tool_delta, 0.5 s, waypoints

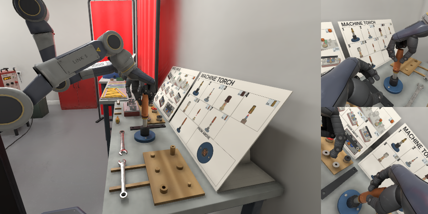R -59 172 575, 5 100 -1, 86 -4 51, 11, tips 18 34 123, 24 55 123, 12 64 125, -10 43 56, -22 42 51. L -121 177 708, 3 74 -67, -96 20 18, 25, tips 15 -27 124, 23 -67 126, 6 -67 126, -10 -40 66, -21 -40 59. Base. Camera 328, 1 32 95, 100 -4 0

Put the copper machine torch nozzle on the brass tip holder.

R498499503502499500508t500496500i500505500m501504500r500499501l500500500 L500500500500500500500t500501500r500500500l500500500 B500500500
